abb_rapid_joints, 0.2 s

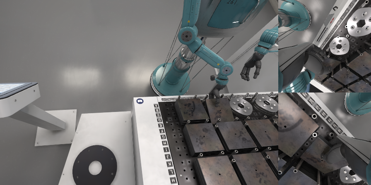R joints 31 2 -60 67 -9 -60 -116, 538 -34 387, 98 0 -22, -22 0 -98, 13, tips 15 44 121, 19 72 127, 4 72 128. L joints 18 42 -53 128 12 -66 -125, 419 136 509, 94 -28 -19, 23 10 97, 32, tips 15 -23 124, 21 -70 125, 4 -71 125. Torso joints 546. Base. Camera 762 -599 1217, -36 12 -92, 8 99 10
T_ROB_R: MoveAbsJ [31.3,2.0,-59.8,66.7,-8.6,-60.1,-116.2], vmax, fine, tool0;
T_ROB_R: g_MoveTo 12.6;
T_ROB_R: Set_thumb [15.2,44.3,120.9];
T_ROB_R: Set_index [18.9,71.6,126.9];
T_ROB_R: Set_middle [4.4,72.1,128.3];
T_ROB_L: MoveAbsJ [17.8,42.4,-52.5,128.0,12.3,-66.4,-125.0], vmax, fine, tool0;
T_ROB_L: g_MoveTo 32.0;
T_ROB_L: Set_thumb [14.9,-23.2,124.3];
T_ROB_L: Set_index [21.4,-69.7,125.3];
T_ROB_L: Set_middle [3.8,-70.6,125.1];
Set_torso [546.5];
Set_base [0.0,0.0,0.0];

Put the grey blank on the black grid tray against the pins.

T_ROB_R: MoveAbsJ [30.9,1.4,-59.9,65.6,-8.6,-59.5,-116.0], vmax, fine, tool0;
T_ROB_R: g_MoveTo 0.2;
T_ROB_R: Set_thumb [20.2,73.4,103.9];
T_ROB_R: Set_index [19.5,34.2,111.3];
T_ROB_R: Set_middle [5.0,46.0,117.6];
T_ROB_L: MoveAbsJ [9.3,48.3,-53.3,135.0,5.1,-64.5,-120.6], vmax, fine, tool0;
T_ROB_L: Set_thumb [15.0,-23.1,124.3];
T_ROB_L: Set_index [21.4,-70.0,125.3];
T_ROB_L: Set_middle [3.8,-70.9,125.7];
Set_base [-0.1,-0.2,0.0];
